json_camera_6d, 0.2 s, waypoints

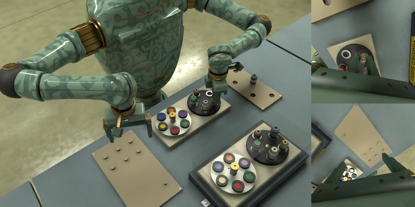R -77 99 893, 8 67 74, -99 14 -1, 108. L 237 -22 1138, 9 66 74, 10 74 -67, 23. Camera 1764, -8 -67 -74
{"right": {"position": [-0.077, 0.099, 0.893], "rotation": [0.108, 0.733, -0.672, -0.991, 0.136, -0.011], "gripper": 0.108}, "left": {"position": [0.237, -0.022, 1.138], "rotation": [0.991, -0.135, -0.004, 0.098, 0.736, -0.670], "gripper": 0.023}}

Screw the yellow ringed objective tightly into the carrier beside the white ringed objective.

{"right": {"position": [-0.077, 0.099, 0.893], "rotation": [0.108, 0.733, -0.672, -0.991, 0.136, -0.011], "gripper": 0.108}, "left": {"position": [0.237, -0.021, 1.138], "rotation": [0.991, -0.135, -0.004, 0.097, 0.736, -0.670], "gripper": 0.037}}
